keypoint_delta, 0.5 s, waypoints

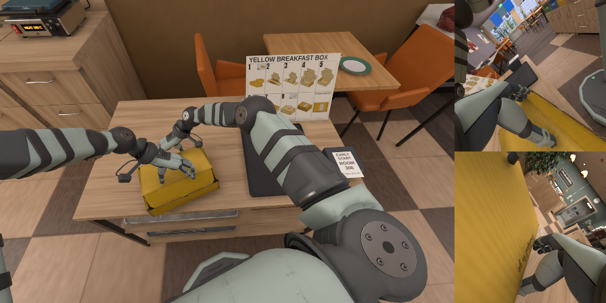R -221 625 414, -10 99 -3, -93 -10 -35, 78, tips 10 -4 104, 17 86 105, 3 87 105, -11 87 102. L -159 541 271, 8 98 -16, -98 6 -16, 81, tips 13 10 103, 18 -89 104, 4 -88 104, -11 -90 102. Base. Head -25 55. Camera 1431, 0 82 57, 100 0 0

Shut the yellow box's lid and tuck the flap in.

R500502499463496484538504512t503521501i501479500m500479500r500479500 L508552479492499530475509534t500500500i500500500m492509502r500500500
